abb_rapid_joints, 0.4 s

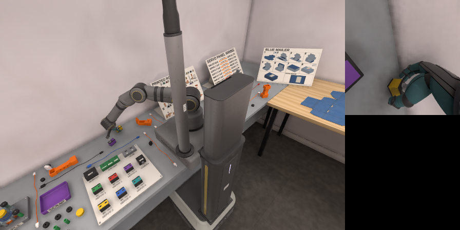R joints -42 73 9 62 105 -51 -107, 529 315 24, 12 -49 -87, 97 24 0, 48, tips 13 9 105, 20 70 105, 6 70 105. Torso joints 586. Base. Camera -446 455 785, 65 -43 -62, -62 -78 -11
MoveAbsJ [-41.7,72.6,9.0,61.6,105.3,-50.5,-107.5], vmax, fine, tool0;
g_MoveTo 48.1;
Set_thumb [12.6,9.0,104.7];
Set_index [19.9,69.7,105.1];
Set_middle [5.6,69.6,104.9];
Set_torso [585.6];
Set_base [0.0,0.0,0.0];

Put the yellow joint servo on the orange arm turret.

MoveAbsJ [-41.7,72.7,8.9,61.8,105.2,-50.3,-107.2], vmax, fine, tool0;
g_MoveTo 38.3;
Set_thumb [12.6,14.0,104.7];
Set_index [19.9,64.7,105.1];
Set_middle [5.6,64.6,104.9];
Set_base [0.1,0.0,0.0];
